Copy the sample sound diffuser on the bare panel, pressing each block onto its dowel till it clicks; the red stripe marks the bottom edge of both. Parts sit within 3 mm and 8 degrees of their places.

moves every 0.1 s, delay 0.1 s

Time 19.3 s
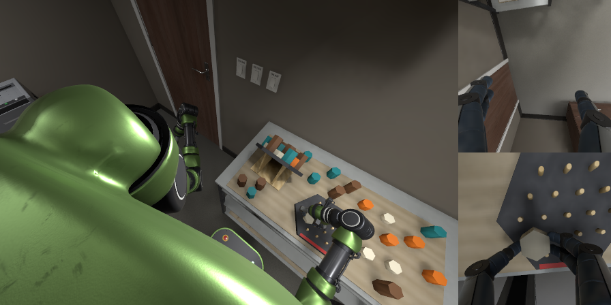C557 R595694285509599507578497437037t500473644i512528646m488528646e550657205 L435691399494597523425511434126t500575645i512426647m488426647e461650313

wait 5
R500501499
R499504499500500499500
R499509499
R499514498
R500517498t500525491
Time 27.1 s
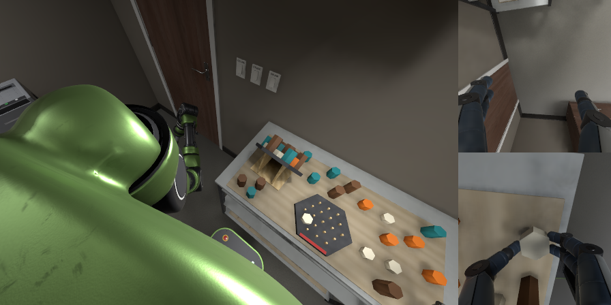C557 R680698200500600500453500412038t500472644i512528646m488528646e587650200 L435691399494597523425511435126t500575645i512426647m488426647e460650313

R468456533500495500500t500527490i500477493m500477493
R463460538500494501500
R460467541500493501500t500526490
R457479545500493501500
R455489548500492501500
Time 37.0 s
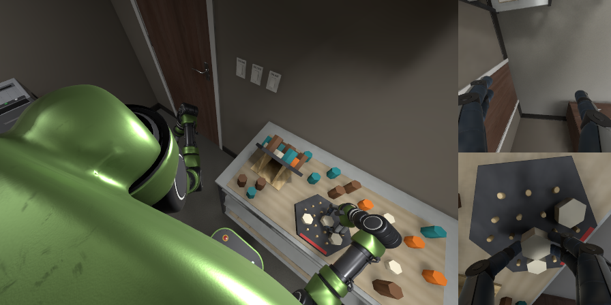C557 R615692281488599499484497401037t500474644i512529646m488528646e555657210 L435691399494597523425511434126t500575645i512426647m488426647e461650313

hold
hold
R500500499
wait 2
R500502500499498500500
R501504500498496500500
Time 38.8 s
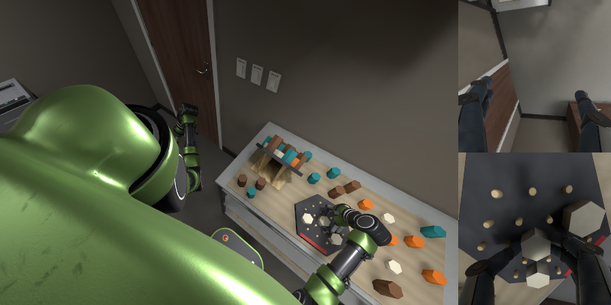C557 R615700283489599497488496401037t500474644i512529646m488528646e556657211 L435691399494597523425511435126t500575645i512426647m488426647e461650313

R499501499t500499500i500499500m500499500
R500494499t500499500i500501500m500501500
R500485499t500498500i500502500m500502500
R507477497500501500500t500498500i500503500m500503500
R520474493500504499500t500498500i500502500
R536478488500508498500t500497500i500501500m500501500
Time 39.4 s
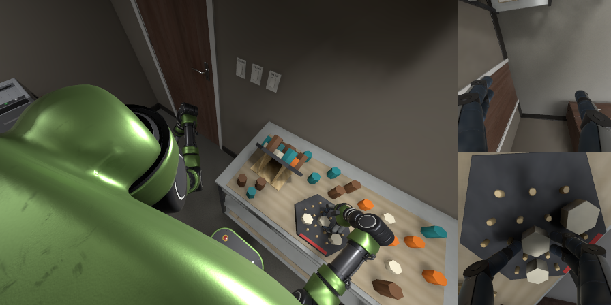C557 R615697282489599497488496401043t500471644i512532646m488531646e555657210 L435691399494597523425511435126t500575645i512426647m488426647e461650313

R550486484501511497500t500497501
R560492482501513497500t500497501
R564495480500514497500m500501500
R566495480500514497500
R566495480500514496500t500499500
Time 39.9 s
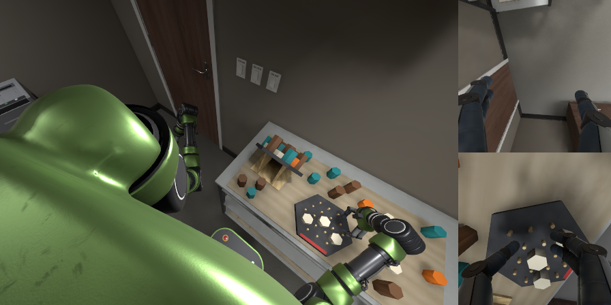C557 R634691277492600499474497403048t500467645i512533646m488532646e564656215 L435691399494597523425511434126t500575645i512426647m488426647e461650313

R566495480500514496500
R565495480500514496500
R565495480500514496500
R565495480500514496500
R562496482499514496500
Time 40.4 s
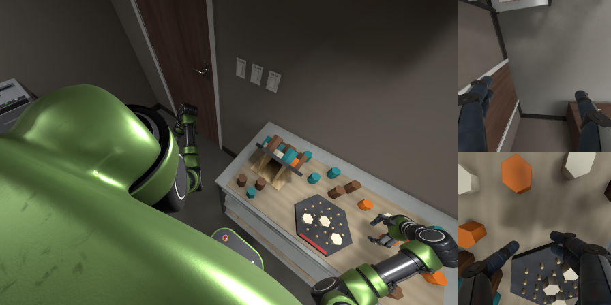C557 R661689269496600501456498410049t500466645i512533646m488533646e579653219 L435691399494597523425511435126t500575645i512426647m488426647e461650313

R554497484499512497500
R542500487499509497500
R528505490500506498500
R517508494500504498500
R508509497
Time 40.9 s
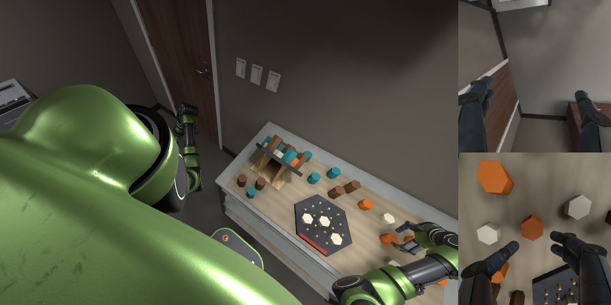C557 R681689264499600500443499418049t500466645i512533646m488533646e591647221 L435691399494597523425511435126t500575645i512426647m488426647e460650313

R504507498
hold
R500502499
hold
hold
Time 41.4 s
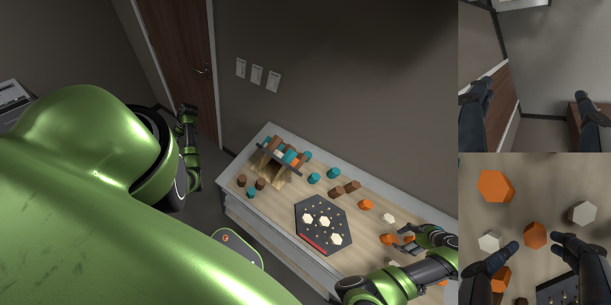C557 R684692263500600500441500419049t500466645i512533646m488533646e592647221 L435691399494597523425511434126t500575645i512426647m488426647e461650313

hold
hold
R499499500
hold
hold
R499499499
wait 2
R499506499t500496500i500504500m500503500
R498513499
R498520499
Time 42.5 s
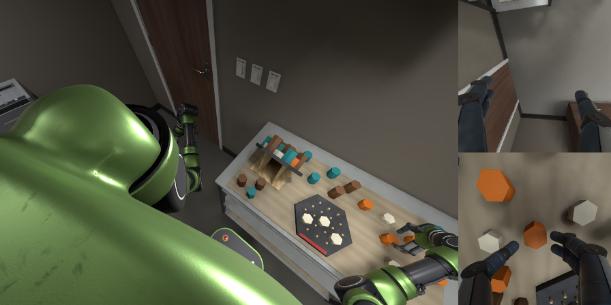C557 R684692263500600500441500419049t500466645i512533646m488533646e592647221 L435691399494597523425511434126t500575645i512426647m488426647e461650313

R499521499
R499517499
R499512499500499500500
hold
hold
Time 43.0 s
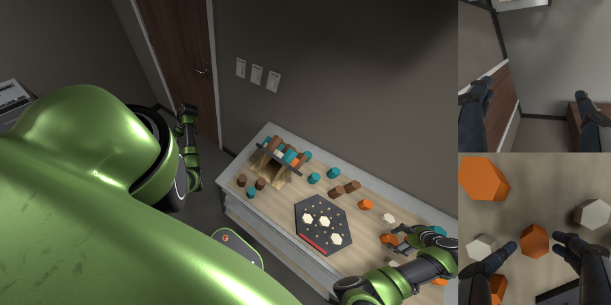C557 R683700263500600500441500419056t500463645i512536646m488536646e591647221 L435691399494597523425511434126t500575645i512426647m488426647e461650313

R500500499
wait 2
R500500499t500504500i500496500m500496500
Ri500495500m500495500
R500501499t500505500
Rt500504500i500495500m500495500
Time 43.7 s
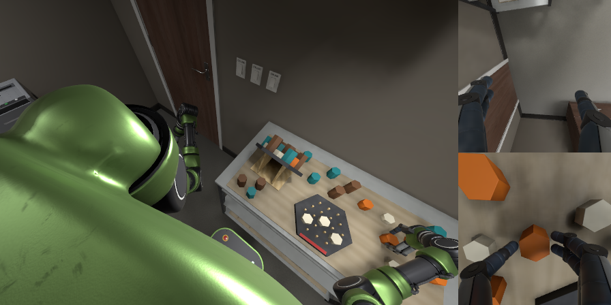C557 R684701263500600500441500419050t500466645i512533646m488532646e591647221 L435691399494597523425511434126t500575645i512426647m488426647e461650313

Rt500504500i500496500m500495500
R499498499t500504500i500496500
R495490500t500504500i500496500m500496500
R489482501500499500500t500499500i500496500m500501500
R474479504500496500500t500509498i500493499m500493499
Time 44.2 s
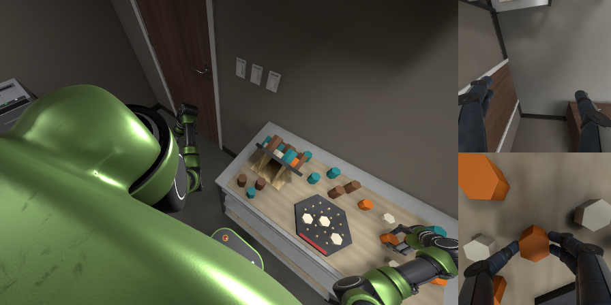C557 R683699263500600500441500419041t500470645i512529646m488528647e591647221 L435691399494597523425511434126t500575645i512426647m488426647e460650313

R458481507500493500500t500521494i500485496m500484496
R443484510500490501500t500529489i500479493m500478493
R435484511500489501500
R430484512499488501500t500528489i500477492m500477492
R428485512499488501500t500527490
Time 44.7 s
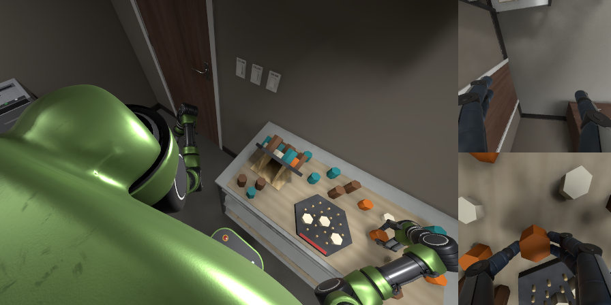C557 R665692267500600500451500413037t500473644i512528646m488527646e579652219 L435691399494597523425511434126t500575645i512426647m488426647e461650313

R427485513499488501500m500476492
R427486513500488501500
R427487513500487501500
R427490512499487501500
R427492512499487501500
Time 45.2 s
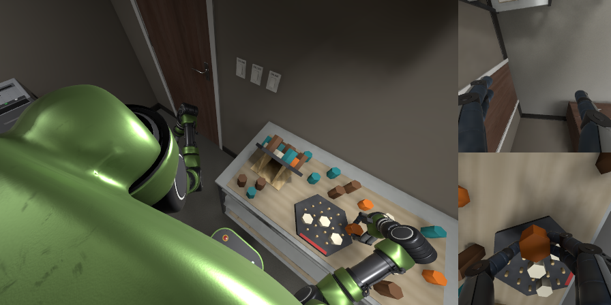C557 R636686272501600499466499406037t500473644i512527646m488527646e561657213 L435691399494597523425511434126t500575645i512426647m488426647e461650313

R428493512499488502500
R435495511500489502500
R445497509500491501500
R459502506500493501500
R473507504500495501500
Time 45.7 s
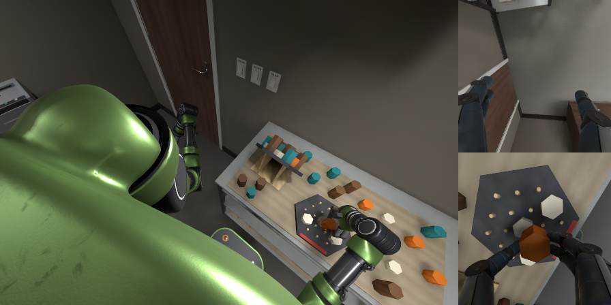C557 R609684277500600497481497402037t500473644i512527646m488527646e549657205 L435691399494597523425511434126t500575645i512426647m488426647e461650313

R485509502
R493509501
R497506499
hold
R499501499
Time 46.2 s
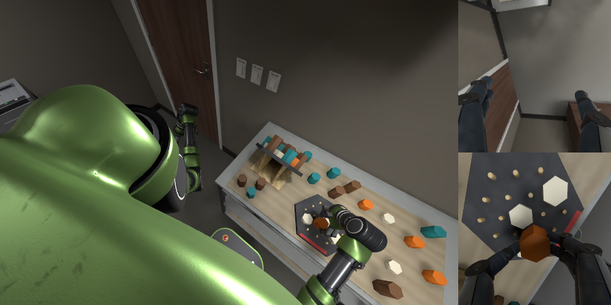C557 R604687278499600497485497401037t500473644i512527646m488527646e546657201 L435691399494597523425511434126t500575645i512426647m488426647e461650313

hold
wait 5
R501499498
hold
hold
hold
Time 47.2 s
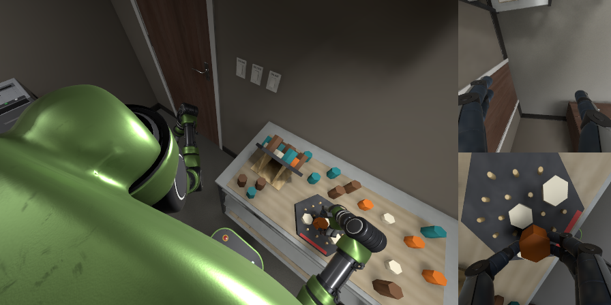C557 R604687278499600497485497401037t500473644i512527646m488527646e546657201 L435691399494597523425511434126t500575645i512426647m488426647e461650313

R501502497500499500500
R501504497500499501500
R500509497
R500513498
R500516499
R500518499
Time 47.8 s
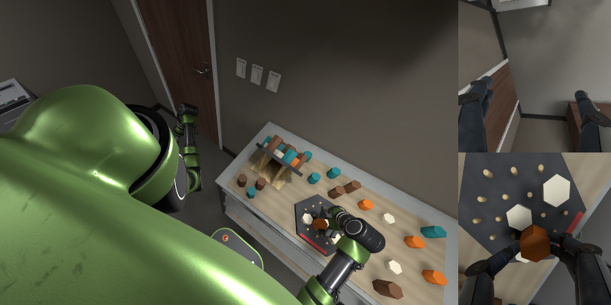C557 R604691278498600497485497401037t500473644i512527646m488527646e546657201 L435691399494597523425511434126t500575645i512426647m488426647e461650313

R500518500
R500518499
R500513499
hold
hold
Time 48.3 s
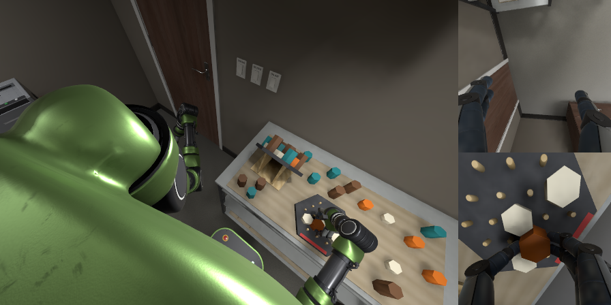C557 R604697278499600497485497401037t500473644i512527646m488527646e545657200 L435691399494597523425511434126t500575645i512426647m488426647e461650313

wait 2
R501502498t500514496i500488497m500488497
R501498498t500499500i500499500m500499500
R501489498t500498500i500501500m500501500
R503480497t500498500i500502500m500503500
R512473493t500498500i500504500m500504500
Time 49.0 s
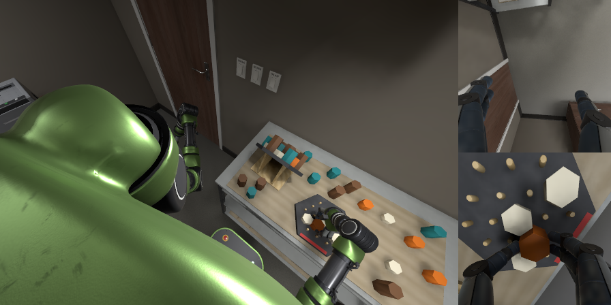C557 R604695278498600497485497401042t500470644i512529647m488529647e545657200 L435691399494597523425511435126t500575645i512426647m488426647e461650313

R524473488500501500500t500494500i500507500m500507500
R540481480t500494501i500506500
R553490475500502500500m500504500
R560496472500503500500
R563499470500503499500
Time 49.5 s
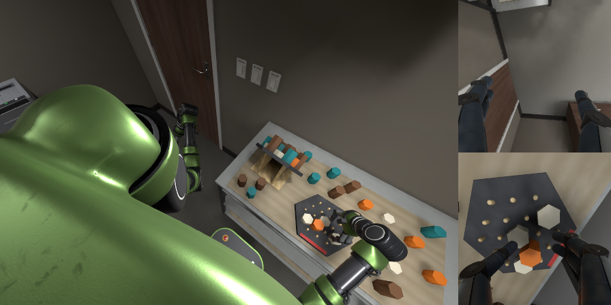C557 R618687272498600497484497401055t500464645i512535646m488536646e549657205 L435691399494597523425511434126t500575645i512426647m488426647e461650313

R564500469500503499500
R564500469501503499500
R564500469
R564499469500503499500
R564499469500503499500
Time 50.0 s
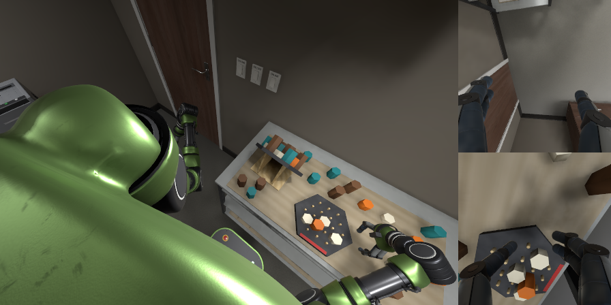C557 R643687260499600499480498402055t500463645i512536646m488536646e562657212 L435691399494597523425511434126t500575645i512426647m488426647e461650313

R564499469500503499500
R564500470500503499500
R564500470500503499500
R564499470501503499500
R564499470501503499500
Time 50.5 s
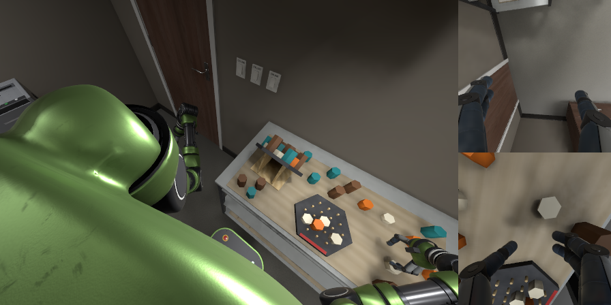C557 R666688250499600499476498403055t500463645i512536646m488536646e581652214 L435691399494597523425511435126t500575645i512426647m488426647e461650313

R563499469
R563499470500503499500
R563499470500503499500
R562499470500503499500
R555499473500502499500
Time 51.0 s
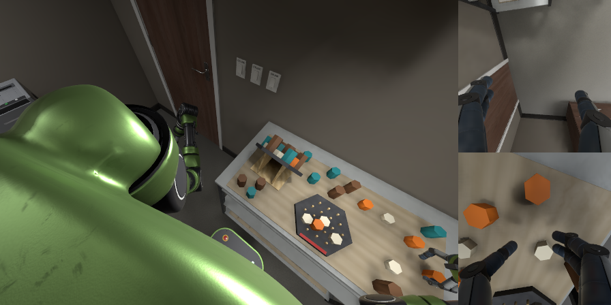C557 R695688237499600500472499404055t500463645i512536646m488536646e603642212 L435691399494597523425511435126t500575645i512426647m488426647e460650313

R547500477500502499500
R533504484
R522508489
R511509494
R505508497
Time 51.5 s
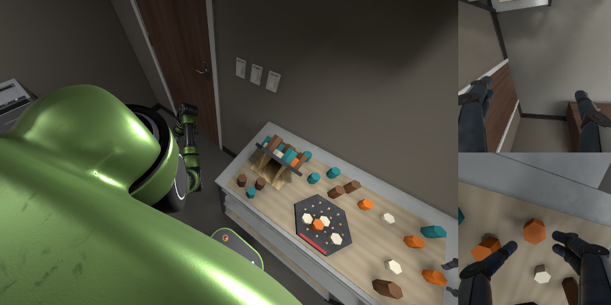C557 R710689230499600500470500405055t500463645i512536646m488536646e619628210 L434691399494597523425511435126t500575645i512426647m488426647e460650313

R501505498
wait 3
R499499500
hold
R499503500500501499500
R498509500
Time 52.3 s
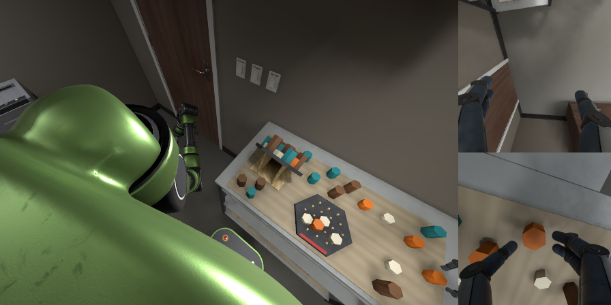C557 R712692229500600500470500405055t500463645i512536646m488536646e621627209 L434691399494597523425511435126t500575645i512426647m488426647e460650313

R497516500
R497520500501501500500
R498519500
R499514500
R499508500
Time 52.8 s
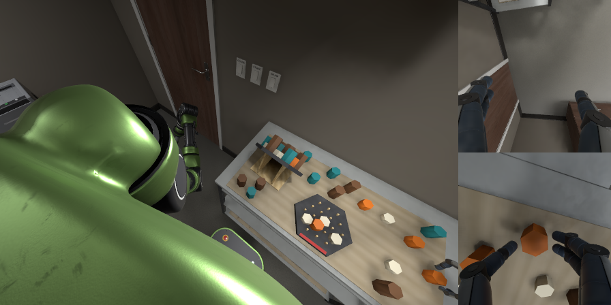C557 R711698229500600500469500405055t500463645i512536646m488536646e621627209 L434691399494597523425511435126t500575645i512426647m488426647e460650313

hold
R499501500
hold
hold
hold
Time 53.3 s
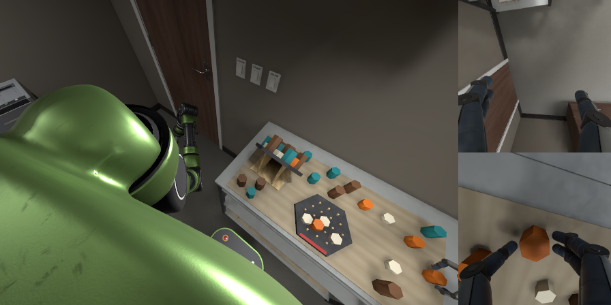C557 R711700229500600500469500405055t500463645i512536646m488536646e621626209 L434691399494597523425511435126t500575645i512426647m488426647e460650313

hold
hold
R498498499
R498498500
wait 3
Rt500504500i500496500m500496500
R498500499t500505500i500495500m500495500
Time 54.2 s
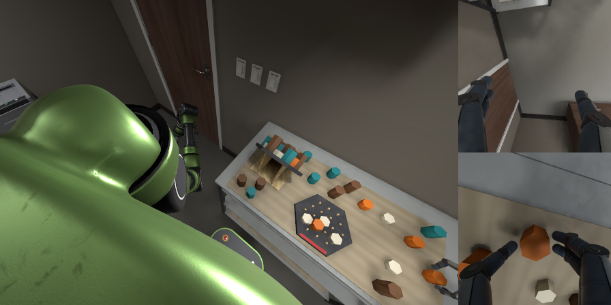C557 R711700229500600500469500405055t500463645i512536646m488536646e621626209 L434691399494597523425511435126t500575645i512426647m488426647e460650313

R498501499t500505500m500495500
Rt500505500i500495500m500495500
Rt500505500i500495500m500495500
R499497500t500505500i500495500m500495500
R496489501t500499500i500499500m500499500
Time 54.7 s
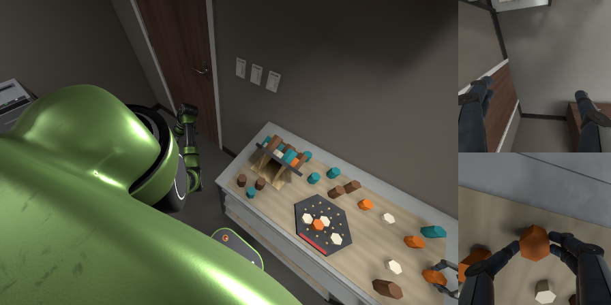C557 R711701229500600501469500405042t500470646i512529647m488529647e621626209 L434691399494597523425511435126t500575645i512426647m488426647e460650313

R489481503499499500500t500510497i500493498m500492498
R475478507t500522493i500484496m500484496
R459479511499498500500t500530488i500478493m500478493
R445481515500498500500t500528489m500478493
R435483519500497500500i500477493m500476493
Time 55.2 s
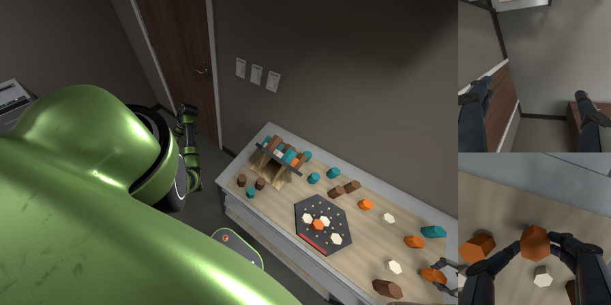C557 R703694232500600500470500405038t500473644i512528646m488528646e613634210 L434691399494597523425511434126t500575645i512426647m488426647e460650313

R430486520500497501500
R428489521499496501500
R428492521499496501500
R428493521499496501500
R428493521
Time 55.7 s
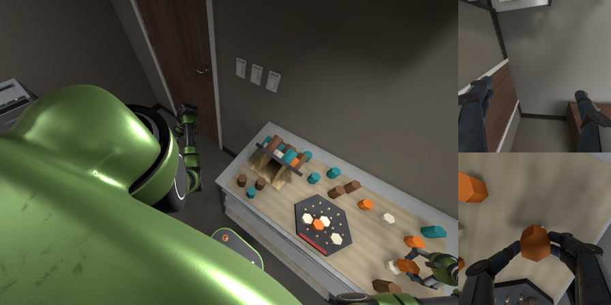C557 R676689240501600499474499403037t500473644i512528646m488528647e590649212 L435691399494597523425511434126t500575645i512426647m488426647e461650313

R428493521500497501500
R427493521500497501500
R428494521500496501500
R428494521500496501500
R428494520499496501500
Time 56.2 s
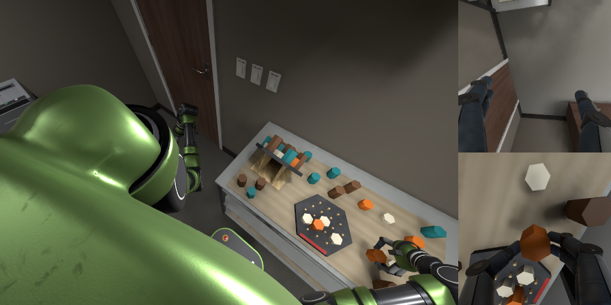C557 R647686249501600498479498402037t500473644i512528646m488528647e566656211 L435691399494597523425511434126t500575645i512426647m488426647e461650313

R428494520499497501500
R430494519500497501500
R438495517500497501500
R447497514
R462502510500498501500
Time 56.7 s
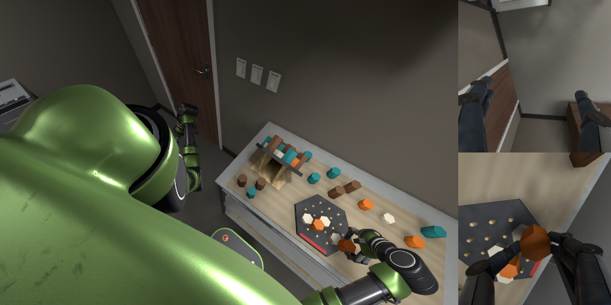C557 R622684256500600497483497402037t500473644i512528646m488528647e546657205 L435691399494597523425511434126t500575645i512426647m488426647e461650313

R474507507
R485509504
R493509501
R497506499
hold
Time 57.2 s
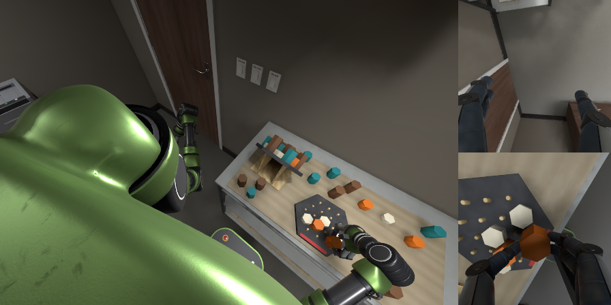C557 R611687260500600497485497401037t500473644i512528646m488528647e540656200 L435691399494597523425511434126t500575645i512426647m488426647e461650313

R500501499
hold
R500500499
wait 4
R501500498
hold
hold
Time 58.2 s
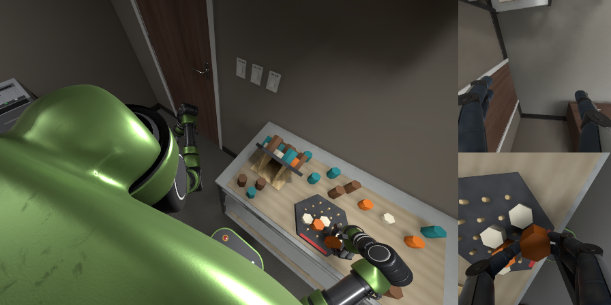C557 R611687260500600497485497401037t500473644i512528646m488528647e539656199 L435691399494597523425511434126t500575645i512426647m488426647e461650313

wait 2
R500501499500500501500
R499503498501500501500
R499508498
R499513498501500501500
R500517499
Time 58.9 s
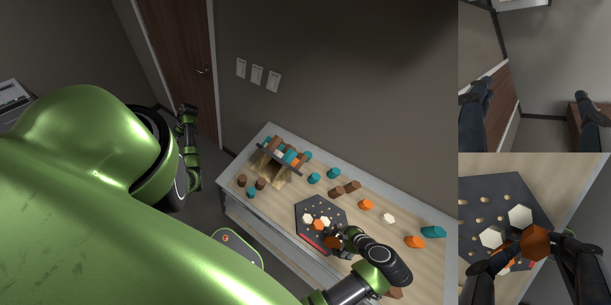C557 R611688260499600497485497401037t500473644i512528646m488528647e539656199 L435691399494597523425511434126t500575645i512426647m488426647e461650313

R501518500
R501518500t500526490i500476492m500476491
R500517500
R500513499
hold
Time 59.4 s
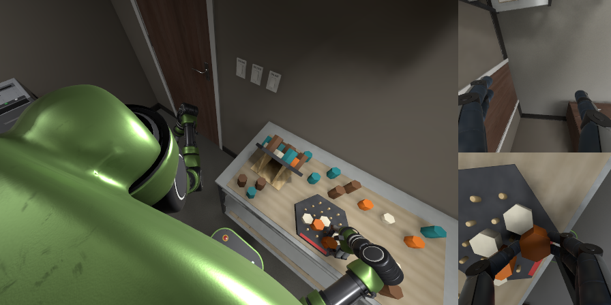C557 R611695260498600498485497401037t500473644i512528646m488528646e538656199 L435691399494597523425511434126t500575645i512426647m488426647e461650313

hold
hold
hold
R500502499t500520494i500482495m500482495
R500498499t500507499i500494499m500493499
R500490498t500499500i500501500m500501500
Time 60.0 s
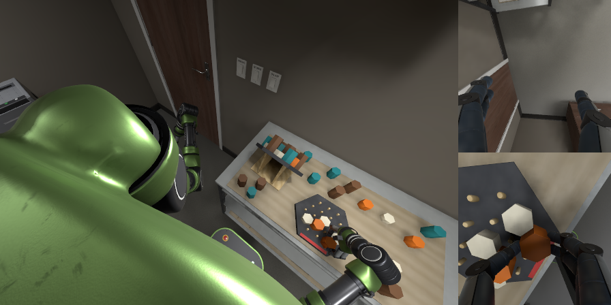C557 R612696260498600498485498401037t500473644i512528646m488528646e538656199 L435691399494597523425511435126t500575645i512426647m488426647e461650313

R502481498t500498500i500502500m500502500
R512473495500502500500t500497500i500503500m500503500
R524471490500506500500t500497500i500503500m500503500
R541477485500510500500t500493500i500505500m500505500
R554485480500513500500
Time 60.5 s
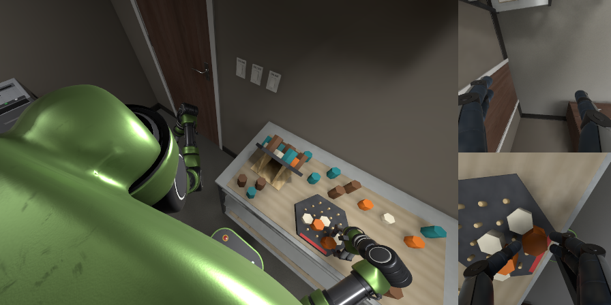C557 R614689259498600498483498402045t500470645i512532646m488532646e540656201 L435691399494597523425511434126t500575645i512426647m488426647e461650313

R562491478500514499500
R565493476500515499500
R565493476500515499500t500499501
R565493476500516499500
R565493476500515499500
